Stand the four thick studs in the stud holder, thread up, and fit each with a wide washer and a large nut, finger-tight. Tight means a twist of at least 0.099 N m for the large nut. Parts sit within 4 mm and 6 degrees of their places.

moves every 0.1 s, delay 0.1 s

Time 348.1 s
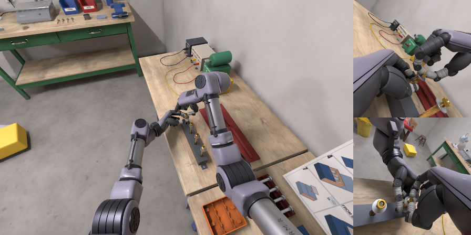C552 R516638362500600500406500535002t515533608i522556609m505544571r489540563l473538556e549620283 L517645361599516503503500400000t515459623i521446624m505444624r488457555l472460551e470615257 E484552

R501502498500553500500m500500497r500500497l500500498
R500502498500553500500m500500497r500501497l500501498
R500502497500553500500
R500501497500553499500m500500497r500501497l500501498
R499502497500554499500
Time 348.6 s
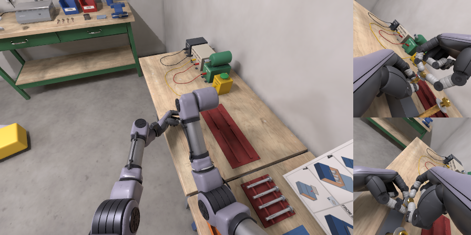C552 R517638361499600500478500598002t515533608i522556609m505544566r488541559l473538553e534628268 L517646361599516503503500400000t515459624i521446624m505444624r488457555l472460551e470615257 E484552

R498502497500555499500
R497502496499554499500m500501498r500501499l500501499
R497502497499553499500
R496502497499553499500
R495502498499550499500
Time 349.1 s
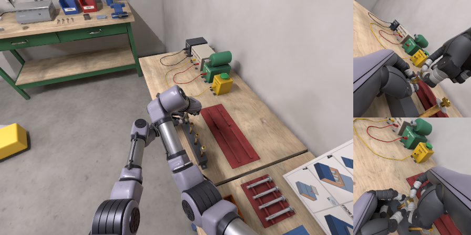C552 R517638361499600500571501570002t515533608i522556609m505545563r488542556l472540551e523618270 L517646361599516504504500400000t515459624i521446624m505444624r488457555l472460551e470615257 E484552

R496502498500542499500
R497501498500525499500
R497501498499508500500
hold
hold
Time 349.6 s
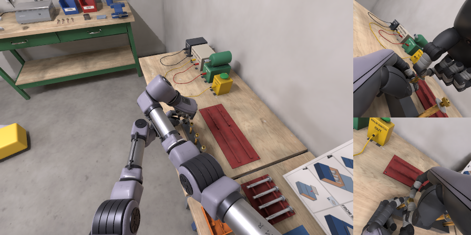C552 R517638360500600501599500516002t515533608i522556610m505545563r488542556l472540551e522600281 L517646361599515503503500400000t516458623i521447624m505445624r488457555l472460551e470615257 E484552

Rt501505498i500494496 Lt505472486
Rt500501499i500498499
Rt500499500i500501500
hold
Rt500498500i500501500
Ri500501500
Rt500496500i500504500
Rt500494501i501509500m500499504r500499503l500499503
Rt500495501i501509500m500498507r500499505l500499504
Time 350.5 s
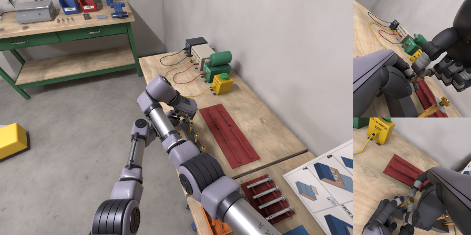C552 R517639360500600500599500517006t515531607i522559610m505545563r488542556l472540551e522600281 L518645361599515503503500400000t516457623i521447624m505445624r488457555l472460551e470615257 E484552

Rt500498501i500505500m500498508r500499506l500499505
R498500500500496500500m500500506r500499506l500499505
R498500500500479500500i500499500m500501505r500499505
R498500500500463500500l500499503
R499501499500455500500
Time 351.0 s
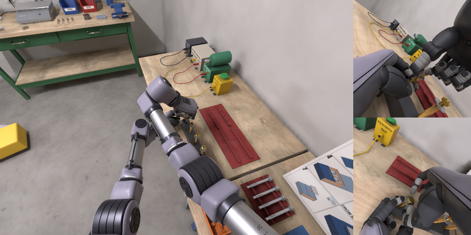C552 R516638360500600500595500530013t515527609i523567610m505543572r489540564l473538558e522605278 L518646361599515503503500400000t515457623i521447624m505445624r488457555l472460551e470615257 E484552

R499500501500453500500r500500501 Lt504473486m500520487
R499500501500454500500
R500500501500454500500
R500500501501452500500
R499499501501454501500
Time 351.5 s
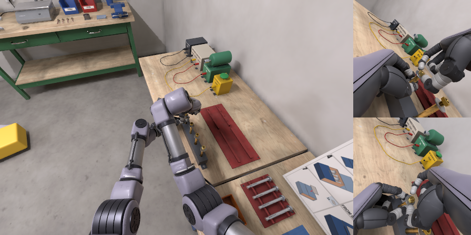C552 R517639360500600499538501592013t515527609i523566610m505544574r489540566l473537560e525624266 L518645360599515503503500400000t515457623i521447624m505445624r488457555l472460551e470615257 E484552

R498499501500453501500
R497500502500453500500
R497500502500452500500
R497500502499454501500
R497500502499453501500
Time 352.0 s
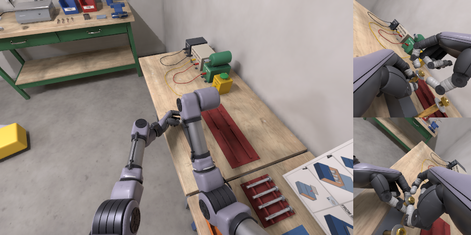C552 R517638361501600501452500588013t515527609i523566610m505544574r489540566l473537560e538628271 L518645360599515503503500400000t515456623i521447624m505446624r488457555l472460551e470615257 E484552

R497500501499452501500
R497500501499452501500
R497500501499454501500
R497499501499455500500
R497499500499458500500 Lt505475488m500520487
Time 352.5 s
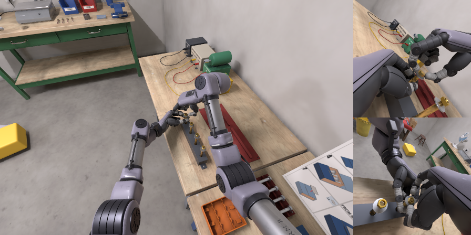C552 R516639362500600501401500517013t515527609i523566610m505544574r489540566l473537560e549616286 L518645361599515503503500400000t515456623i521447624m505446624r488457555l472460551e470615257 E484552

R497499499499471501500
hold
hold
hold
hold
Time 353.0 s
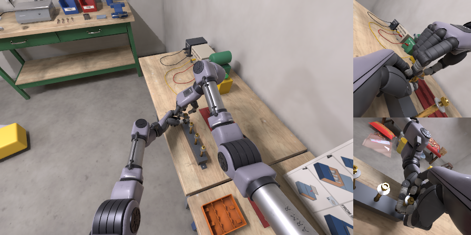C552 R516639362500600500403500476013t515527609i523566610m505544574r489540566l473537560e548601293 L518645360599515503503500400000t515456623i521447624m505447624r488457555l472460551e470615257 E484552

hold
R497500500
R497500501
hold
R497500500
hold
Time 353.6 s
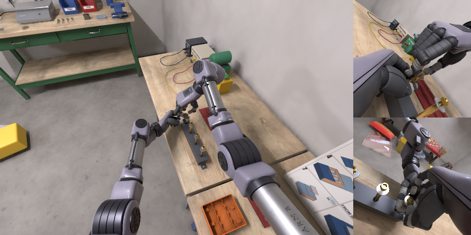C552 R515638362500600500403500476013t515527609i523566610m505544574r489540566l473537560e548600293 L518645360599515503503500400000t515456623i521447624m505447624r488457555l472460551e470615257 E484552

hold
Rt500502500i500497500
Rt500505500i500495500
hold
Ri500495500
Ri500495500
Rt500502500i500495500
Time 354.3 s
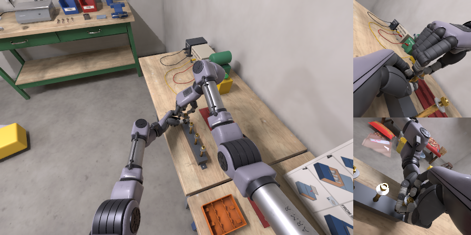C552 R515638362500600500403500476005t516532609i522560610m505544574r489540566l473537560e548600293 L518645360599515503503500400000t515456623i521447624m505447624r488457555l472460551e470615257 E484552

Rt500502500i500495500
Rt500504500i500495500
R498500500500506500500t500501499i500498499
R499500500500522500500t501504497i500496496m500500498r500500498l500500498
R500501499500536500500t501507495i499493494m500500497r500500497
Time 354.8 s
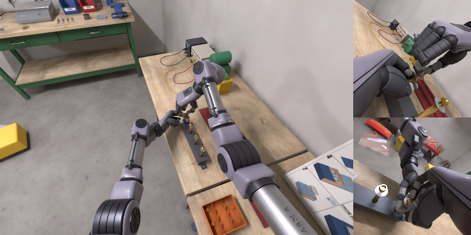C552 R515638362500600500401500484002t515533609i522556610m505544574r489540566l473537560e548602292 L518645361599515503503500400000t515456623i521447624m505447624r488457555l472460551e470615257 E484552

R500501499500543500500m500500497l500500497
R500501499500545500500t501508497i499491496m500500497r500500497
R500501499500547500500t502508497m500500497r500500497l500500498
R500501498500548500500m500500497l500500498
R500501498500547500500m500500497r500500497l500500498
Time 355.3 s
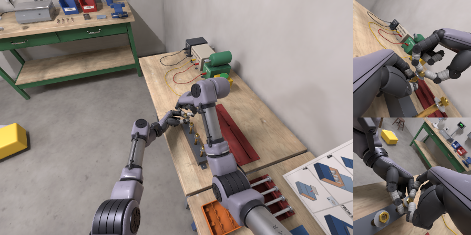C552 R516638362500600500422500562002t514533608i522556610m505544569r489540561l473537556e547623279 L518645360599515503503500400000t515456623i521447624m505447624r488457555l472460551e470615257 E484552

R499502497500547500500
R499502497500547500500m500500497r500501497l500501498
R498502497500548499500
R497502497500547499500m500500497r500501498l500501498
R497502496500547499500
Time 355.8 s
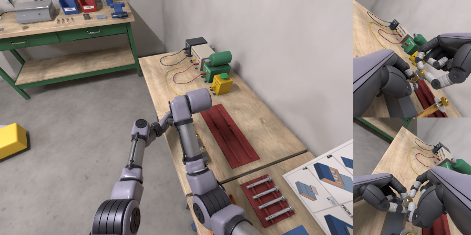C552 R517638361499600500500500600001t515534608i522556610m505544565r488541558l473538553e532628268 L518645360599515503503500400000t515456623i521448623m505447624r488457555l472460551e470615257 E484552

R496502496500547499500
R495502497499547499500i499491495m500501499r500501499l500501499
R495502497499547500500
R494502497500547500500
R494502497500547499500
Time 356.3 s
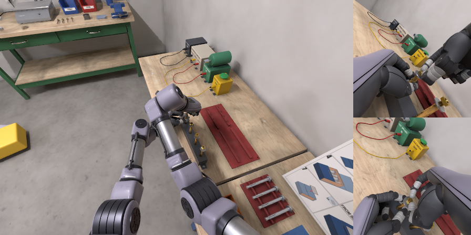C552 R517638360499600500578500563002t515534608i522556610m505545563r488542556l472539552e523618270 L518645360599515503503500400000t515456623i521448623m505448624r488457555l472460551e470615257 E484552

R494502498499543500500
R494502498499528500500
R495501498
R495501498499501500500
hold
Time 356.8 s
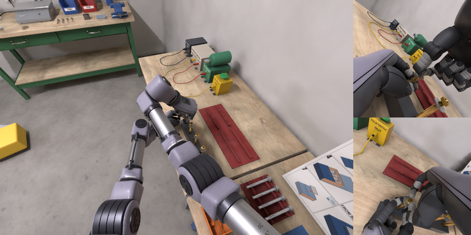C552 R517638360500600501599499517002t515534608i522556610m505545563r488542556l472540551e521601280 L518645360599515503503500400000t515456623i521448623m505448624r488457555l472460551e470615257 E484552

hold
Rt502505498i500493496l500501499
Rt501502499i500498499l500501500
Rt500499500i500501500l500499500
Rl500499501
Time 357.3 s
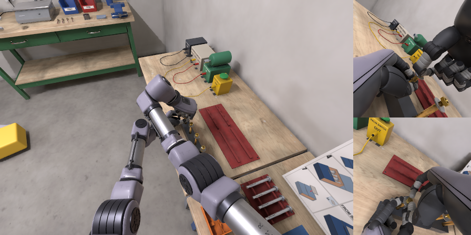C552 R517638360501600501599499516002t515534608i522557610m505545563r488542556l472540551e521600280 L518645360599515503503500400000t515456623i521448623m505448624r488457555l472460551e470615257 E484552

Rt500498500i500501500
Rt500498500i500501500
R497501499t500496500i500503500
Rt500493500i501508500m500499503r500499503l500499502
Ri501509500m500499506r500499505l500499504
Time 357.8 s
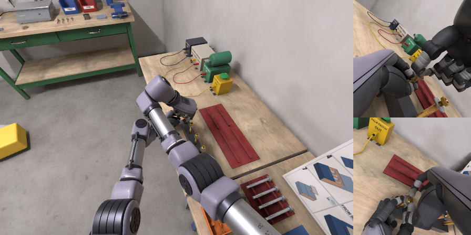C552 R516638360501600500599499517007t515531608i522560610m505545563r488542556l472539552e521600280 L518645360599515503503500400000t515456623i521448623m505448624r488457555l472460551e470615257 E484552

Rt500497501i500506500r500499505l500498505
R497500500500497501500i500501500m500500506r500499506l500499505
R497500501500480501500m500500506r500499505
R498501502500462500500r500499504l500500502
R499502501500453500500l500500501
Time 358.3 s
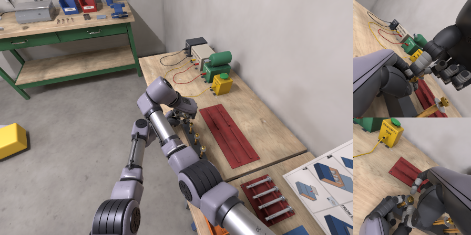C552 R516638360499600500593501537014t515526609i523566610m505544572r489540564l473537558e521605278 L518645360599515503503500400000t515456623i521448623m505448624r488457555l472460551e470615257 E484552

R499500501500450500500m500500501r500500501l500500501
R499499501501449500500
R499500501501449500500
R499501501500449500500
R498500502500449500500
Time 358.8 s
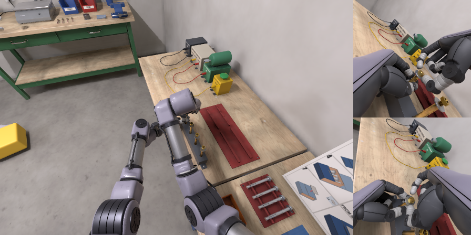C552 R517639361500600500523500597013t515527609i523566610m505544574r489540566l473537559e526624266 L518645360599515503503500400000t515456623i521448624m505448624r488457555l472460551e470615257 E484552

R497500502500449500500
R496500502500449501500
R497500502500448501500
R497500501499449501500
R497500500499465501500
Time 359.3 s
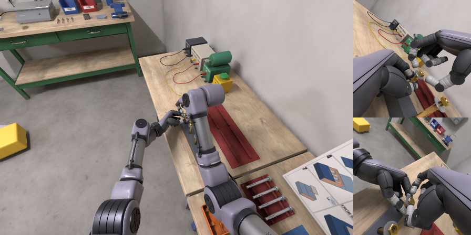C552 R516639362501600501433500574013t515527609i523566610m505544574r489540566l473537559e540627273 L518645360599515503503500400000t515456623i521448623m505448624r488457555l472460551e470615257 E484552

R497499500499486501500
R497501499
hold
R498500500500499501500t500501500i500499500
R497500501500489501500t501501499
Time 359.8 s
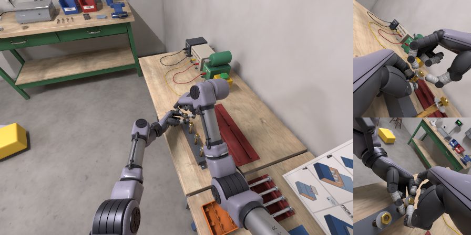C552 R516638362500600500418500558013t515527609i523566610m505544574r489540566l473537559e546624278 L518645360599515503503500400000t515456623i521448623m505448624r488457555l472460551e470615257 E484552

R497501501499475500500t501504498i500496498m500500499r500500499l500500499
R496500502499468500500t500502500i500498500m500500501r500500501l500500501
R496500501500466501500t500501499i500498499m500499500r500499500l500501500
R496501500500464501500t500498501i500501501m500500501r500500501l500500501
R497501500500465500500t500499500i500499500
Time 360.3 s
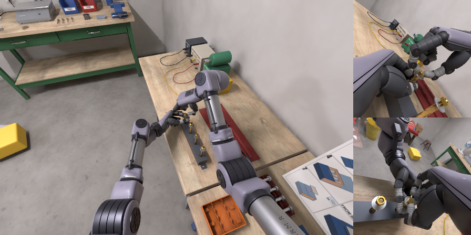C552 R515639362500600500400500509009t516529608i522563609m505543574r489540566l473538560e549615286 L518645360599515503503500400000t515456623i521448624m505448624r488457555l472460551e470615257 E484552

R497499500500477500500t500503499i500496499m500500498r500501499l500500499
Rt500501500i500500501m500501500r500500499l500500499
R497501499500498500500i500501501m500500501r500499500
Rm500500501r500500501l500500501
Ri500501500 Lt504476488m500519487
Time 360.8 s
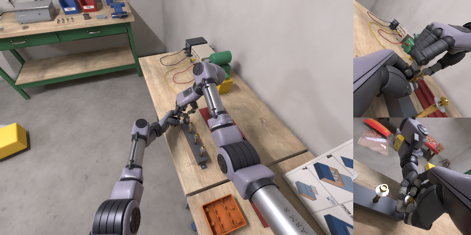C552 R515639362500600500402500481009t516530608i522563610m505544575r489540566l473538559e548603292 L518645360599515503503500400000t515456623i521448624m505448624r488457555l472460551e470615257 E484552

R498500500t500500501i500499500
Rt500504501i500495500
Rt500505500
Ri500495500
R497500499500502501500t500501500i500500499
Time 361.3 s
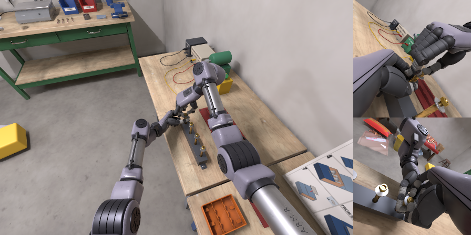C552 R515639362500600500402500481004t516533609i522560610m505543574r489540567l473538560e548603292 L518645360599515503503500400000t515456623i521448623m505448624r488457555l472460551e470615257 E484552

R498500500500515500500t500501498i499496497m500500499r500500499l500500499
R499501500500533500500t501505497i500493496m500500497r500500497l500500497
R499502499500543500500t501508496i499491496
R499501498500545501500i499492496m500500497r500500497
R499501499500547501500m500500497r500500497l500500498
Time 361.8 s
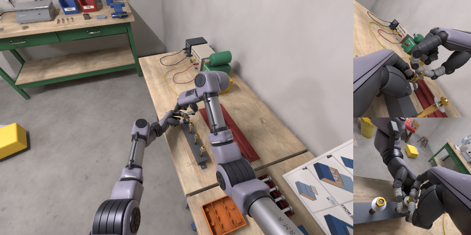C552 R516639362500600500405500531002t515533608i522557609m505543572r489540564l473538557e549616285 L518645360599515503503500400000t515456623i521448623m505448623r488457555l472460551e470615257 E484552

R499502498500546500500t502510496i499491496m500500497l500500498 Lt507475487i499514494m500519486
R498502498500546500500t503510496m500500497r500500497l500500498
R498502498500546500500m500500497r500500497l500500498
R498502497500547499500
R498502497500547499500m500500497r500501497l500501498
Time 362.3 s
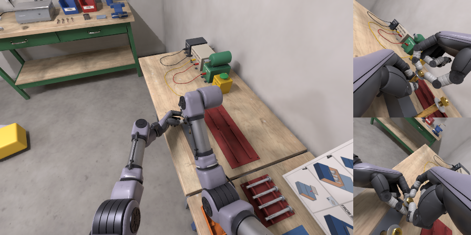C552 R517639362499600500463500593001t514534608i522557609m505544567r489540559l473538554e539628271 L518645360599515503503500400000t516456623i521448624m505448623r488457555l472460551e470615257 E484552

R497502496500547499500
R496502496500547499500
R495502497499546499500i499491495m500501498r500501499l500501498
R495503497499546500500
R494503497500546500500
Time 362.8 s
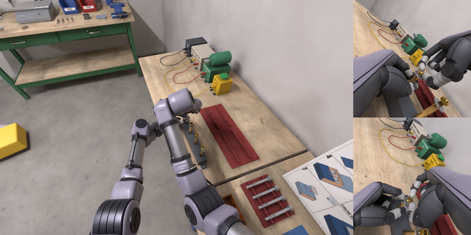C552 R517639361499600500548500588001t514534608i522557609m505544564r488542557l472539552e525624267 L518645360599515503503500400000t516456623i521448624m505448623r488457555l472460551e470615257 E484552

R493503497500545499500
R494502498499533499500
hold
R495502499499503500500
hold
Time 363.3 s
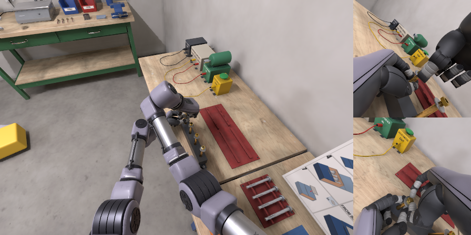C552 R517639360500600501587499549001t513534608i522557609m505545563r488542556l472540551e522613274 L518645360599515503503500400000t516456623i521448624m505448623r488457555l472460551e470615257 E484552

hold
Rt505510495r500501499l500501499
R496503499t506515492i499486492r500501500l500501500
Rt507520488i499482488
R495503499499501500500
R495503499499509500500t507521487i499480487
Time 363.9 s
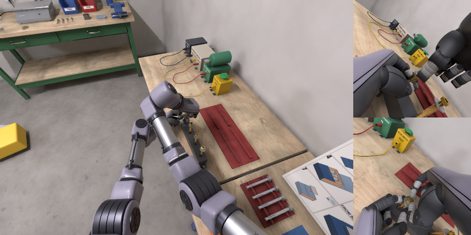C552 R517639360500600501587499549002t514534608i522557609m505545563r488543556l472540551e522613274 L518645360599515503503500400000t516456623i521448624m505448623r488457555l472460551e470615257 E484552

R495503499499517500500r500500499
R495503499499521500500
R495503499499521501500 Lt505475487
R495503499499513501500
R495503499499505500500
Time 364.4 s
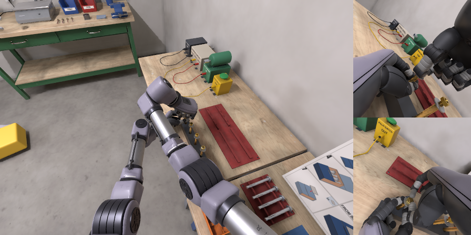C552 R517639360500600501598500521001t513534608i522557609m505545563r488543556l472540551e521603279 L518645361599515503503500400000t516456623i521448624m505448623r488457555l472460551e470615257 E484552

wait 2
Rt506517491i499485491
Rt502506497i499494497
Rt500499500i500500501
Ri500501500
Rt500498500
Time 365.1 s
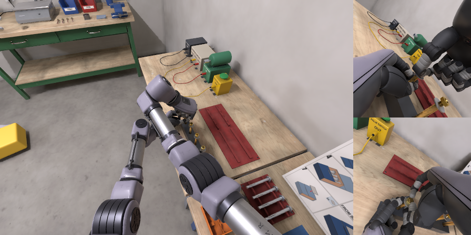C552 R517639360500600501599500516001t513534608i522557609m505545563r488543555l472540551e521600281 L518645361599515503503500400000t515456623i521448624m505448623r488457555l472460551e470615257 E484552

Ri500501500
Rt500496500i500503500
Rt501493501i501507500m500499503r500499503l500499502
R497501499t502493501i501508500m500500506r500497506l500499504
Rt503495500i501507500m500500506r500498507l500499504
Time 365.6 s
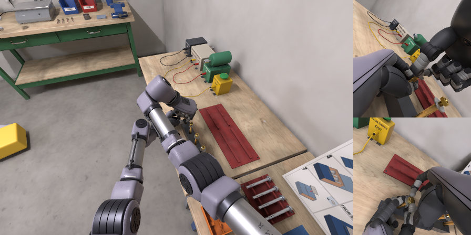C552 R516639360500600500599500517007t513530608i522561609m505544564r488543556l472540552e521600281 L518645360599515503503500400000t515456623i521448624m505448623r488457555l472460551e470615257 E484552

R497500500500497500500t501500500i500503501m500500506r500498506l500499505
R497500501500481501500t501502500i500499501m500499505r500500505
R497500501500463501500t500502500m500499504l500499503
R499500500500453500500i500498500r500500502l500499502
R499499501501450500500m500500501
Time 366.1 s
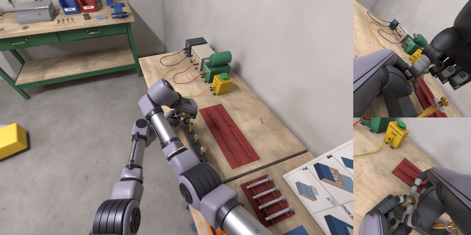C552 R516639360499600499590501544012t515528609i523566610m505543573r489540565l473539558e522610275 L518645360599515503503500400000t515456623i521448624m505448623r488457555l472460551e470615257 E484552

R499499501501448500500
R499500500501448500500
R498500501500448500500
R498500503500448500500
R497500503500447501500
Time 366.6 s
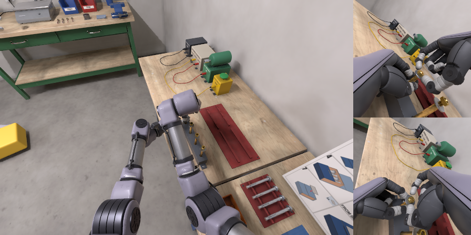C552 R517639361500600500515500599011t516528608i523565610m505543574r489540566l473538559e528626266 L518645360599515503503500400000t515456623i521448624m505448623r488457555l472460551e470615257 E484552

R496500502500447501500
R496499502500448501500
R496499501499447501500
R497499501499462501500
R497500500499484502500
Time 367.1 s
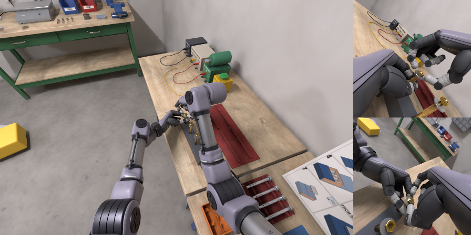C552 R516639362501600501425501566011t516528608i523565610m505543574r489540566l473538559e544625276 L518645360599515503503500400000t515456623i521448624m505449623r488457555l472460551e470615257 E484552

R497501499
hold
Ri500499500
Rt500503500i500496500
Rt500504500i500495500
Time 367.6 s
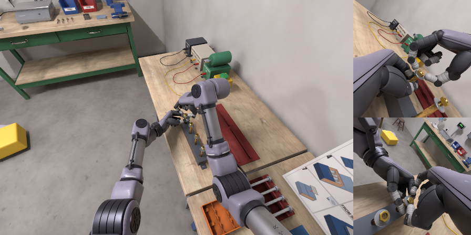C552 R516639362500600500416500555011t516528608i522565610m505543574r489540566l473538559e547624279 L518645360599515503503500400000t515456623i521448624m505449623r488457555l472460551e470615257 E484552

R497501500t500504500i500495500
Rt500503500i500495500
Rt500502500i500495500
Rt500502500i500495500
Rt500499499i500498499
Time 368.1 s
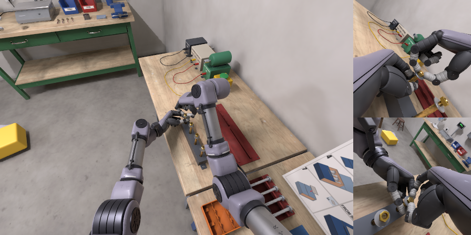C552 R516639362500600500416500555002t516533609i522557610m505543574r489540566l473538559e547624279 L518645360599515503503500400000t515456623i521448624m505449623r488457555l472460551e470615257 E484552

Rt501508496i499491494m500500499r500500498l500500499
Rt502516492i499485489m500500497r500500497l500500497
Rt503520490i499482487
Rt503519490m500500497r500500497
R497501499500501500500t503516492i499484490m500500497r500500497l500500498
R498501499500510500500t502511495i499488493m500500497l500500498
R498501499500523500500t502510496i499489494m500500497r500500497l500500498
